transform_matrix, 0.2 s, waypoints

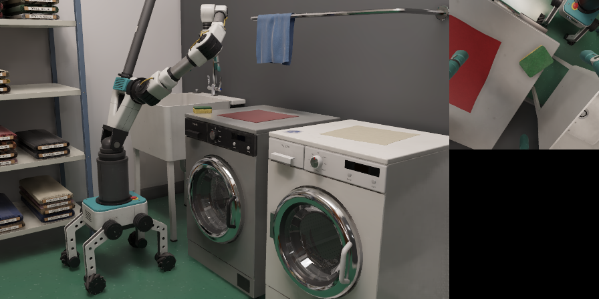R 484 -196 1088, 0 -1 -100, 0 100 -1, 175, tips 0 -96 200, 83 48 200, -83 48 200. Base. Camera -951 -2278 1242, 58 78 -23, 80 -60 0
matrix: -1.000 0.000 -0.002 0.484 0.000 1.000 -0.005 -0.196 0.002 -0.005 -1.000 1.088; gripper: 0.175; thumb: 0.000 -0.096 0.200; index: 0.083 0.048 0.200; middle: -0.083 0.048 0.200
base: 0.000 0.000 0.000

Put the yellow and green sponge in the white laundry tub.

matrix: -1.000 0.000 -0.001 0.485 0.000 1.000 0.000 -0.204 0.001 0.000 -1.000 1.086
base: 0.000 0.000 0.001
